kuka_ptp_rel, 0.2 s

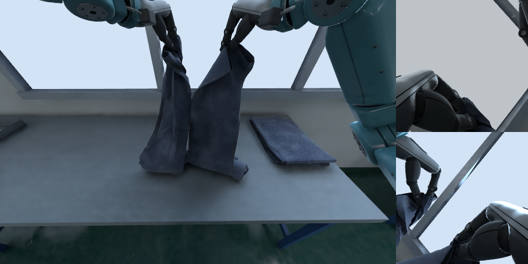R joints 94 28 -41 104 51 -77 37, 584 -76 480, 49 33 -80, 74 33 59, 0, tips 14 40 126, 22 50 126, 6 51 127. L joints 163 17 -146 92 82 -9 75, 637 73 483, 52 -28 -81, -75 30 -58, 0, tips 17 -39 125, 21 -53 126, 6 -47 126. Torso joints 273. Base. Head 0 40. Camera 167 0 537, 77 0 -64, 0 -100 0

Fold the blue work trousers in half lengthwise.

R: PTP_REL {A1 -0.11, A2 -0.07, A3 -0.07, A4 -0.12, A5 -0.01, A6 0.03, A7 -0.01}
L: PTP_REL {A1 -1.28, A2 1.48, A3 2.18, A4 -0.09, A5 0.25, A6 -1.86, A7 -2.02}
SET_torso({t1 4.2})
